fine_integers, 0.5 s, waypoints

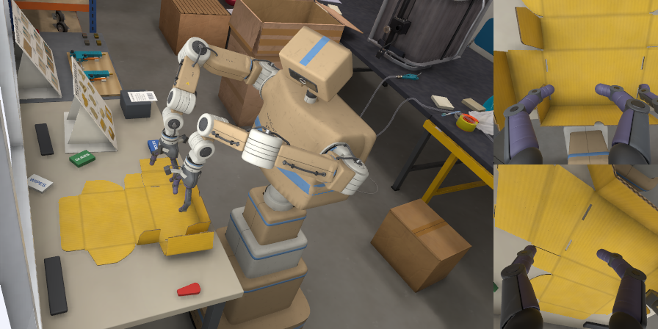R 431 -153 873, 4 3 -100, -37 93 2, 97, tips 0 -72 146, 0 41 143. L 438 18 905, 20 -1 -98, -6 -100 0, 63, tips 0 38 138, 0 -42 142. Base. Camera 862 961 1942, -44 -64 -62, -89 41 21
43149,-15341,87299,-5776,30400,397,9652,0,-7192,14589,0,4120,14310,43804,1777,90474,31192,-992,3153,6285,0,3781,13830,0,-4165,14221,0,0,0

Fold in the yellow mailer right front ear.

38238,-20008,89557,-11357,29319,701,7442,0,-7216,14582,0,1650,13016,43134,-907,81693,31152,-1008,3202,9246,0,5481,14630,0,-5465,14721,-3,3,-1
